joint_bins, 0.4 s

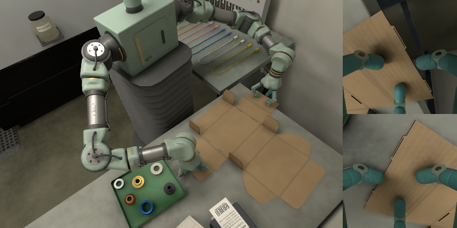R joints 64 41 -84 103 -135 91 126, 465 -173 4, 0 14 -99, 2 99 14, 48, tips 0 -32 132, 28 16 133, -28 16 132. L joints 46 55 -55 89 -133 99 85, 479 348 3, -1 -21 -98, 2 98 -21, 48, tips 0 32 133, 28 -16 133, -28 -16 133. Torso joints 365. Base. Camera 719 -405 869, -49 34 -80, 68 72 -12

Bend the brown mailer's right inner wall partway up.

111 142 151 128 155 101 115 86 128 129 128 128 128 128 128 128 128 121 130 142 117 155 121 110 87 128 128 128 128 128 128 128 128 128 128 128 128 128
